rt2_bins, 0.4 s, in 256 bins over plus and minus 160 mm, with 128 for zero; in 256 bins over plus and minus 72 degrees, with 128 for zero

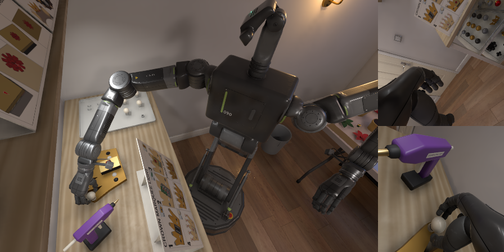R 566 -400 59, 0 0 -100, 98 21 0, 38, tips 15 20 124, 24 74 125, 6 73 125, -10 41 65, -22 39 59. L 114 434 162, 36 27 -89, -77 63 -11, 60, tips 15 -9 124, 21 -84 125, 4 -84 125, -12 -85 122, -27 -84 111. Base. Camera 632 90 896, -58 -31 -75, -53 85 5

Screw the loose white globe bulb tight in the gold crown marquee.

0 130 128 129 128 128 128 189 128 134 128 128 123 128 128 122 128 128 128 128 128 128 128 128 128 128 128 128 128 96 128 128 128 128 128 128 128 128 128 128 128 128 128 128 128 128 128 128
